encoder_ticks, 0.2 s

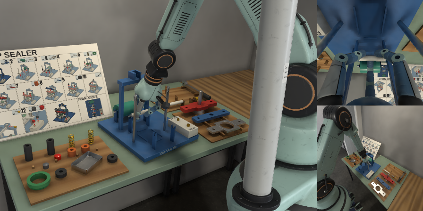R joints -14 28 123 -61 5 9, 457 103 87, 33 3 -94, 41 90 17, 22, tips 0 -21 146, 18 11 146, -14 8 149. Torso joints 280. Base. Camera -325 650 571, 71 -57 -43, -60 -80 7
1893,2361,3450,1358,2109,2146,22,0,-21,146,18,11,146,-14,8,149,280,0,0,2048

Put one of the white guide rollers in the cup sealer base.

1895,2369,3450,1271,2104,2233,8,0,-19,147,16,11,145,-9,5,147,280,0,0,2048
